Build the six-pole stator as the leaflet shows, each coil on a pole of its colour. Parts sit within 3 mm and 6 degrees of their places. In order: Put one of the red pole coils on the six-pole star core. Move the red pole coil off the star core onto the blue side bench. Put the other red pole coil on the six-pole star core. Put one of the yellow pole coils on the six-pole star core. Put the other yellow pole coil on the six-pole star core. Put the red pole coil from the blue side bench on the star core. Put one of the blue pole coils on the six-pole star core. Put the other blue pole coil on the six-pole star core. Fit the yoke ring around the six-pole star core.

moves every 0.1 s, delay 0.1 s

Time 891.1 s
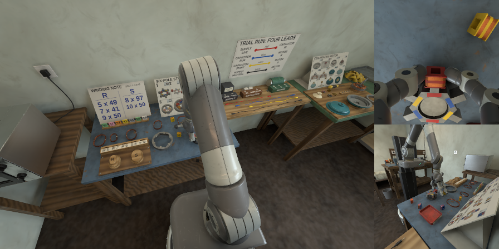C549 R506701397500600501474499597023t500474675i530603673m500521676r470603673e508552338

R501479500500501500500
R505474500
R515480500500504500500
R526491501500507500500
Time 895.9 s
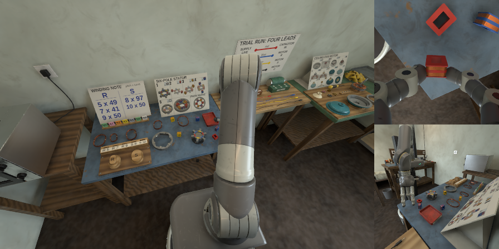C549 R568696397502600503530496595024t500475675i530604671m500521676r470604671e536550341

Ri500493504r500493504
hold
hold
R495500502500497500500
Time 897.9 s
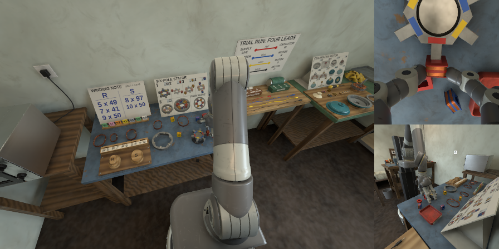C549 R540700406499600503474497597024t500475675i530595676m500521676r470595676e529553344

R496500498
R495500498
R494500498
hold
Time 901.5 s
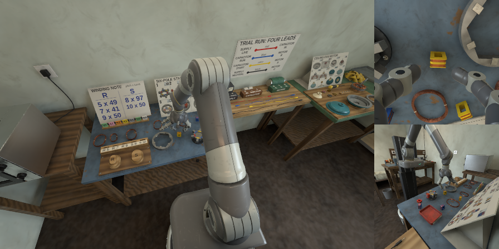C549 R487693407497600501401497510043t500466676i530625657m500532678r470625657e515553341

hold
hold
R498505500
R497512501
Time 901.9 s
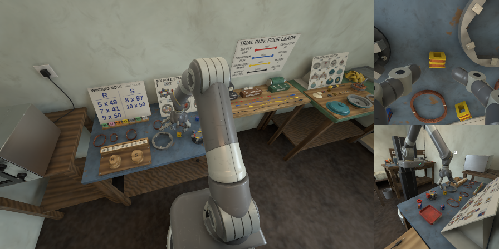C549 R487694407496600501401496510043t500466676i530625657m500532678r470625657e515554342

R498520502500501500500
R499524501
R499520501t500504499i500499501m500493499r500499501
R499512500t500503500i500499500m500497500r500499500
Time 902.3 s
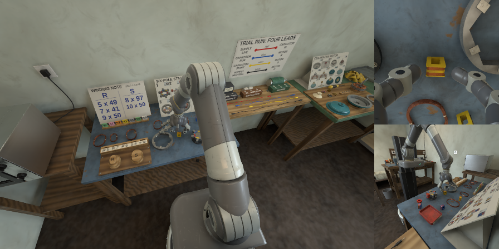C549 R486703407496600500401496511042t500466676i530625657m500531678r470625657e513559346

R500505500t500511500m500490500
R500502499t500506499i500499500m500491498r500499500
R500501500t500502500i500503497m500498500r500503497
Rt500501500m500499500
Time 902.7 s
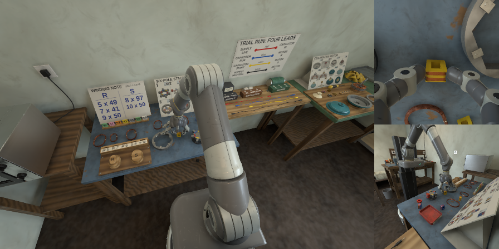C549 R486704407496600501401496511027t500473675i530619662m500523677r470619662e513560347

Rt500510497i500503497m500486495r500503497
Rt500519494i500499501m500472489r500499501
R500499500t500523491i500495504m500467485r500495504
R500495500i500494504r500494504
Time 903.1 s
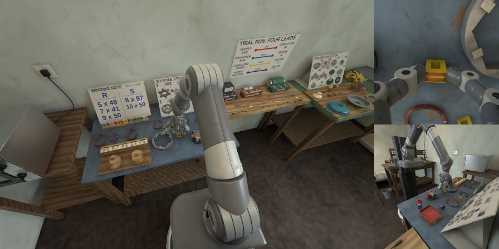C549 R486704407496600501401496511024t500474675i530617664m500521677r470617664e513560347

R500489500t500523491i500493505m500468485r500493505
R500481500i500493505r500493505
R501476499i500492505r500492505
R501480499m500467485
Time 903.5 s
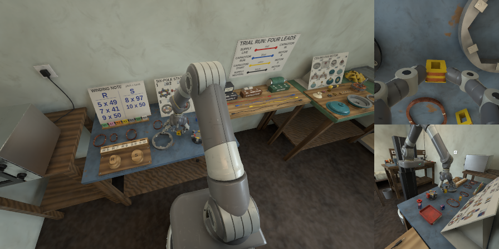C549 R486698407496600501401496511023t500475675i530610669m500521677r470610669e513557345

R500487499
R499494500i500496502r500496502
Ri500495502r500495502
hold
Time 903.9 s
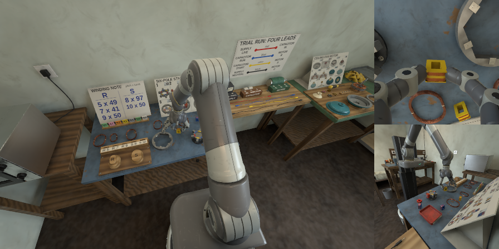C549 R486693407496600501401496511023t500475675i530600674m500522677r470600674e514554342

Ri500495502r500495502
R501499499i500495502r500495502
R502498495
R505497489
R512496481500502500500
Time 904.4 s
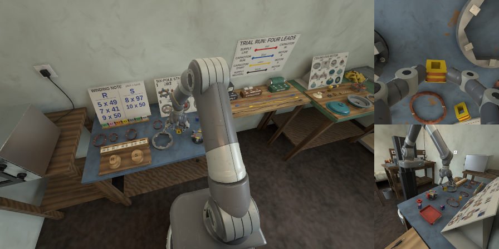C549 R486693405496600501401496511023t500475675i530595676m500522677r470595676e515553341

R521496474500503500500
R531498472501504499500
R538501471500505499500
R540504472500506500500
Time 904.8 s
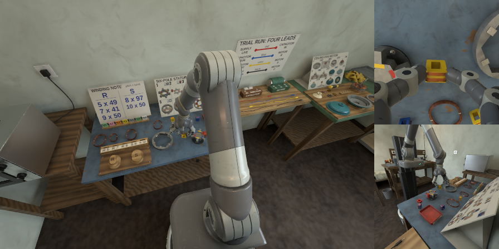C549 R497692394497600502401497516023t500475675i530595676m500522677r470595676e519546335

R540506475500506500500
R536510479500505499500
R529513485500505499500
R518513493
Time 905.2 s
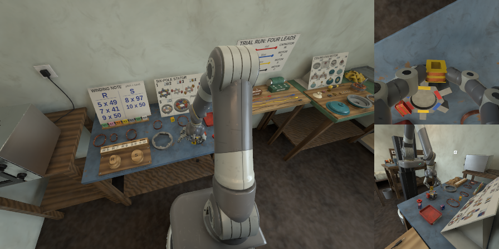C549 R514695384497600503403497524023t500475675i530595676m500522677r470595676e526542332

R509511500
R502506502
hold
R500500500
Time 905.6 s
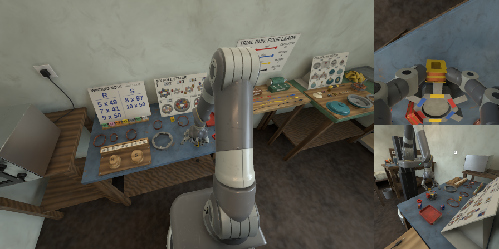C549 R517699383498600503403497526023t500475675i530595676m500522677r470595676e528544334

hold
hold
R498499501
R497499502501501501500
R498499502
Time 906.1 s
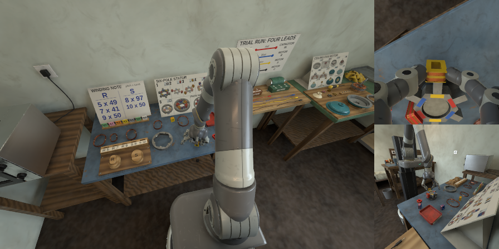C549 R517699383498600503403497526023t500475675i530595676m500522677r470595676e528544334

R500499502
R501499503
R501500504
R501500505
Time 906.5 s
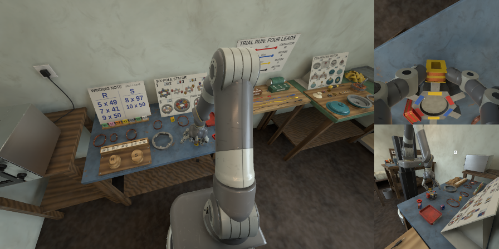C549 R517699385497600504404496527023t500475675i530595676m500522677r470595676e528544334

R501500506
R501500504
hold
hold
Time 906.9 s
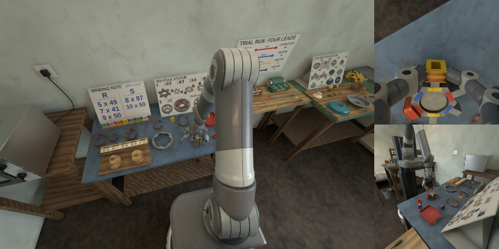C549 R517699387497600503404496527023t500475675i530595676m500522677r470595676e529545335

R501500503
R502500507
R502500508
R502500507
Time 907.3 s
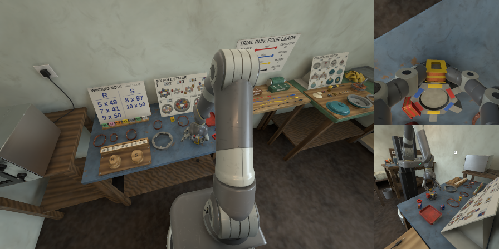C549 R518699389497600504404496527023t500475675i530595676m500522677r470595676e529545336

R501500505
R501500503t500517494m500475490
Rt500506498m500491497
Rt500499500m500501500
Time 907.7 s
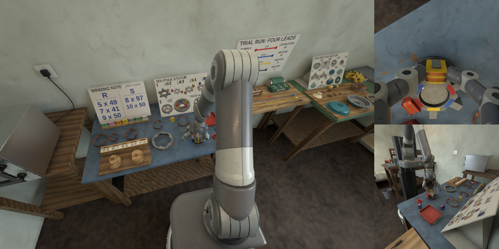C549 R518699391497600503404496527024t500475675i530595676m500522677r470595676e530546337

R500499501t500498500m500502500
Rt500497500m500502500
hold
hold
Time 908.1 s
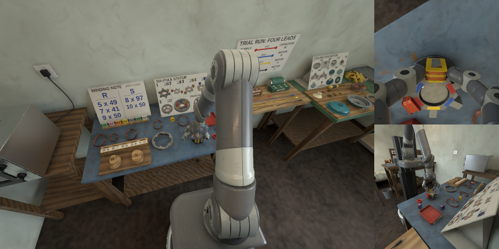C549 R518699391497600504404496527029t500472675i530595676m500525677r470595676e530546336

R500494499i500502499m500501500r500502499
R500487500i500514492m500502500r500514492
R497482502499504500500t500499500i500517491r500517491e495491490
R494482506499509500500t500498501i500522487m500503501r500522487e490493491
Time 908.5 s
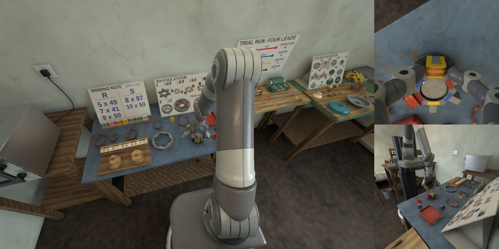C549 R518695391497600504404496528031t500471675i530602672m500526677r470602672e530544335

R487489514499518500500i500517489r500517489
R482497522499527500500i500511491r500511491
R479501525499531500500t500499500i500506495r500506495
R477500526499533500500t500499500i500505496m500502500r500505496
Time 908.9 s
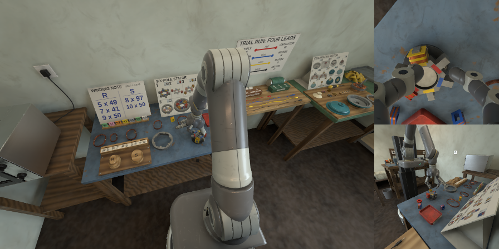C549 R511691399498600503422497562035t500469676i530620661m500528678r470620661e520546335

R476499526500533500500
R476499526500533500500t500499500i500503497r500503497
R476500526500533500500t500499500
R476500527500533500500t500498500m500501500
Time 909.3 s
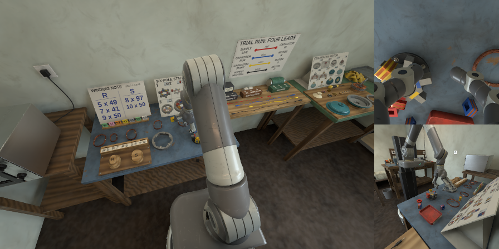C549 R502691410499600502458497591038t500469676i530625657m500530678r470625657e511551338

R476501527500533500500
R477501527500532500500m500501500
R478501526501532500500
R479500525501533500500t500499500m500501500
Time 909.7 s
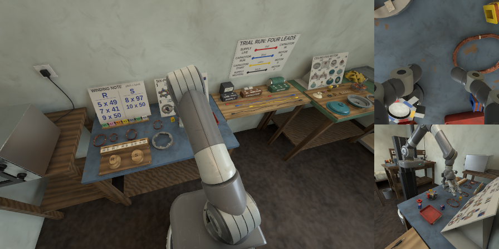C549 R491691421501600502508498600040t500467676i530625657m500531678r470625657e499560342

R478499526501533500500
R477499527501533500500t500499500m500501500
R478499526501533500500
R479500525501532500500t500499500m500501500
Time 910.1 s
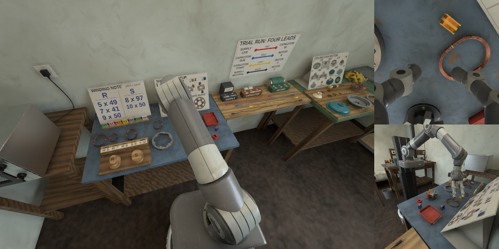C549 R481691433502600501557498582042t500466676i530625657m500531678r470625657e490573346

R479501524501531500500
R482502522501528500500
R487504516501519500500
R493506510501510500500
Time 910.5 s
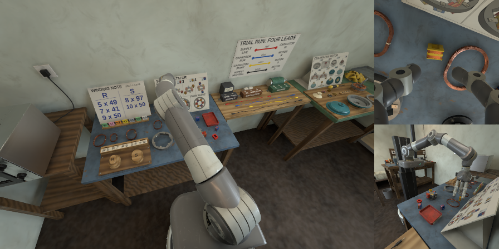C549 R473691443504600500587497549043t500466676i530625657m500532678r470625657e486588350

R497504505501504500500
R499501501501501500500
hold
hold
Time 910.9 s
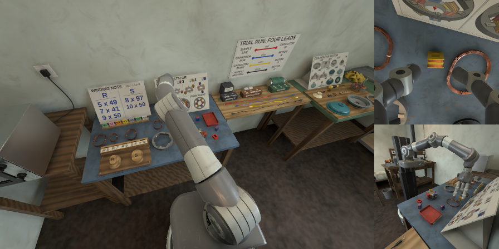C549 R471693445504600501590496543043t500466676i530625657m500532678r470625657e485593352

R501505500
R502511500
R502519500
R502523500t500501500m500498500
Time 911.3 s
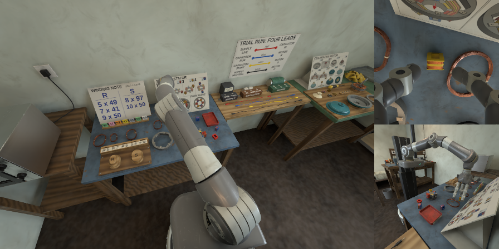C549 R471696445504600501590496544043t500466676i530625657m500532678r470625657e485594352

R501520500t500504499i500498502m500494498r500498502
R500512500t500504500i500500501m500496500r500500501
R499506500t500511500m500495500
R500503500t500505500m500497501
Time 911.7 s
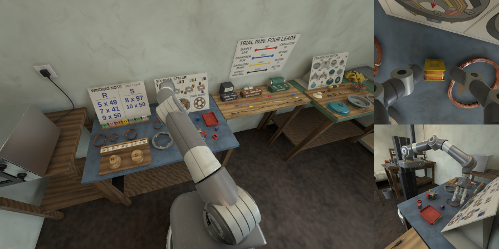C549 R472704445504600501590496544035t500470676i530625657m500528678r470625657e485599354

Rt500505500m500495500
Rt500504500i500501499m500495500r500501499
Rt500504499m500494498
Rt500512496i500498501m500481493r500498501
R500499500t500520492i500494505m500469486r500494505
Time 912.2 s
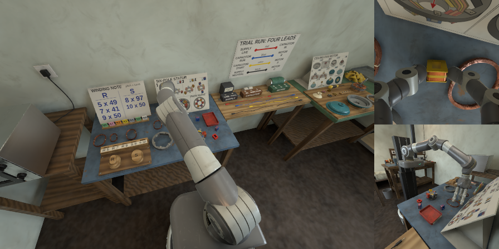C549 R472704445504600501590496544026t500474676i530623659m500524678r470623659e485599353

R500495500t500521491i500492507m500469486r500492507
R500489500t500522491i500493505m500468486r500493505
R500481500i500494504r500494504
R500476500t500522491i500495503m500467485r500495503
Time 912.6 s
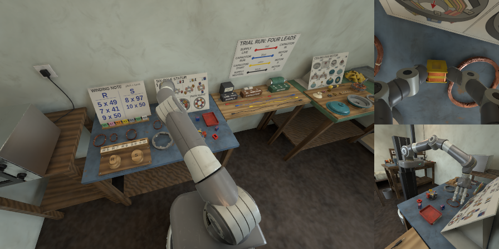C549 R472702445504600501590496544024t500476675i530614666m500523677r470614666e485597353

R500480500i500493504r500493504
R500486500i500492505r500492505
Ri500492504r500492504
R500498500i500493504r500493504
